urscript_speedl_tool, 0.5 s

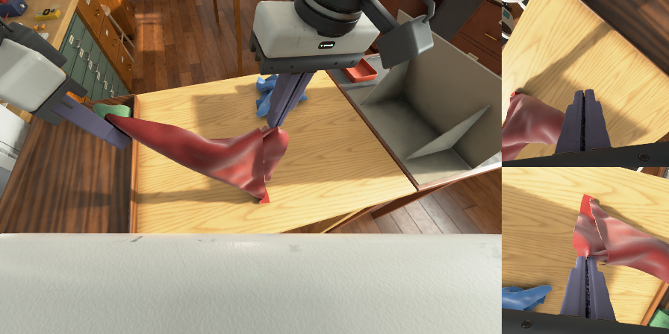R 43 250 246, -18 98 12, -94 -13 -32, 2. L -223 253 200, 10 98 19, -88 0 48, 2. Base. Head 0 60. Camera 505, 0 87 50, 100 0 0

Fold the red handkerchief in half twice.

speedl(in_tool([-0.067, -0.021, 0.073, 0.05, -0.01, 0.00]), a=5) # right
rq_move(253) # right
speedl(in_tool([-0.047, 0.048, 0.074, 0.00, -0.03, 0.00]), a=5) # left
rq_move(255) # left
set_base([0.000, 0.000, 0.000])
set_head([0.00, 0.00])
